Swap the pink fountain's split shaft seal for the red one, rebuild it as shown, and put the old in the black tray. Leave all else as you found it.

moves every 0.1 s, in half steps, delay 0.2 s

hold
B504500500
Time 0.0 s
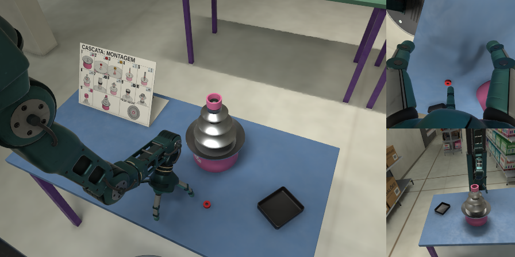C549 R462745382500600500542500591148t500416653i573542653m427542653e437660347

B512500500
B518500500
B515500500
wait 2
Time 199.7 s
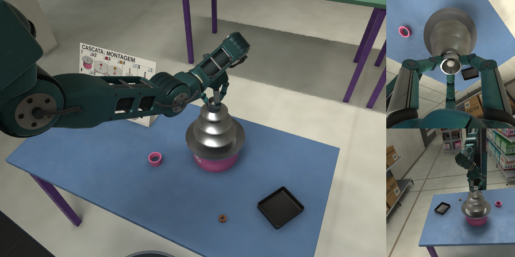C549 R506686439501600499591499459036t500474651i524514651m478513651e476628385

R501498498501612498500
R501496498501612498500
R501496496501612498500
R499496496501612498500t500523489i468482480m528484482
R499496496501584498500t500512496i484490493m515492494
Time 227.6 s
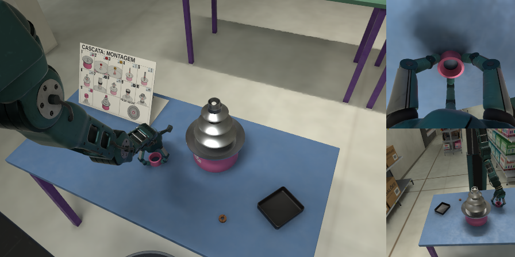C549 R444758434500600499511499401051t500467653i529517653m470517653e436655370

R499494502
R499484502t500515495i481489492m519489492
R500476500
R501474498
R501480498
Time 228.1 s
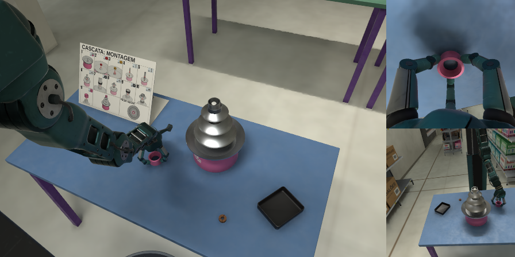C549 R444757434500600499511499401048t500468652i528516652m472516652e435656368

hold
hold
hold
hold
R502486501
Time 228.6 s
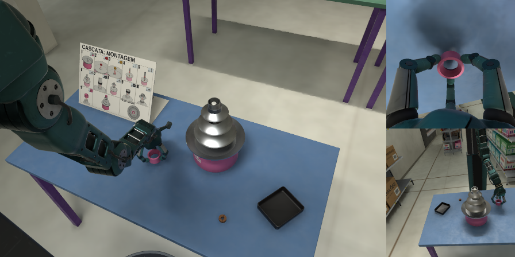C549 R444753434500600499511499401048t500468652i528516652m472516652e435657364

R506468500
R516442501
R527420502
R539404503
R549400502
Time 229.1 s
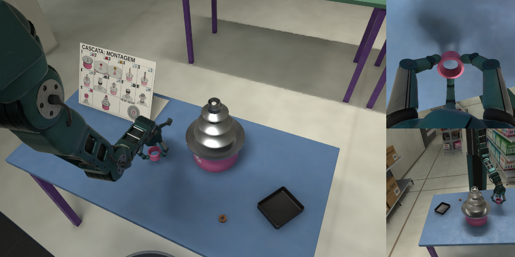C549 R445746434500600499511499401048t500468652i528516652m472516652e434659359

R555400504
R556400507
R556402509500502500500
R554404508
R558402509
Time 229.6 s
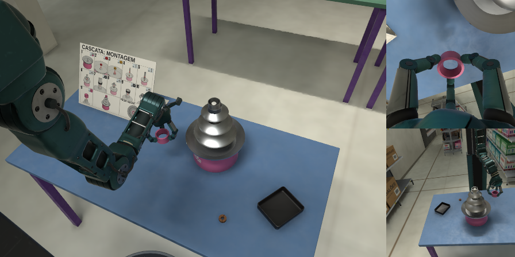C549 R458719435500600500511500401048t500468652i527516652m472516652e436659356

R562400510
R565400512
R564404509498502499500
R567406508
R574410506
